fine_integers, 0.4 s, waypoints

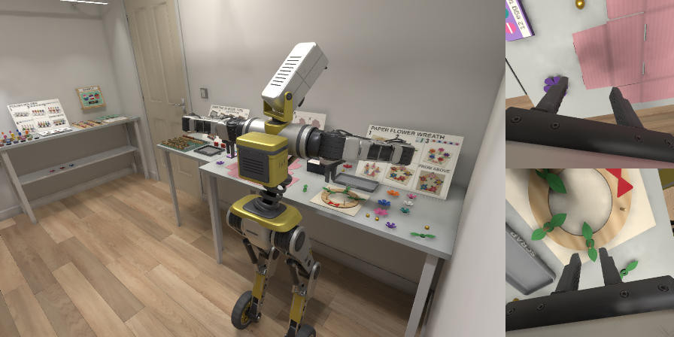R 318 -122 82, 0 0 -100, -94 35 0, 30. L 321 528 85, -1 0 -100, -45 -89 1, 66. Base. Camera -829 -557 672, 72 57 -40, 61 -79 -4
31845,-12171,8170,17900,-25784,44,2971,32091,52761,8504,30500,-7295,-68,6606,0,0,0

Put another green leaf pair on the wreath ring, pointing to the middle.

31849,-12165,8176,17907,-25791,51,2971,30096,61023,4241,30179,-8840,8,6606,-3,3,0
